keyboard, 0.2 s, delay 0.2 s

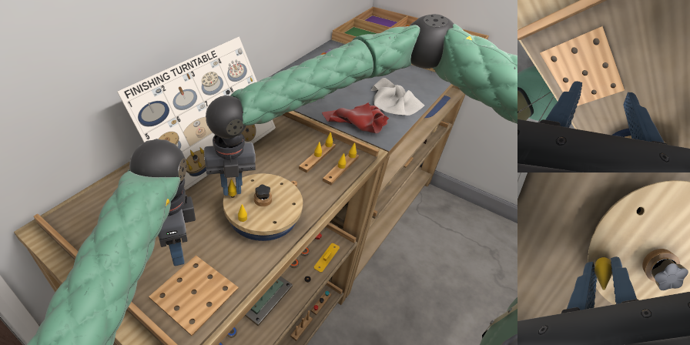R -65 672 687, 0 100 0, 99 0 13, 21. L -163 628 481, 0 100 -1, -28 0 96, 55. Camera 761, 0 67 74, 100 0 0

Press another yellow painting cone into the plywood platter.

R> d1 f6 s1 x21
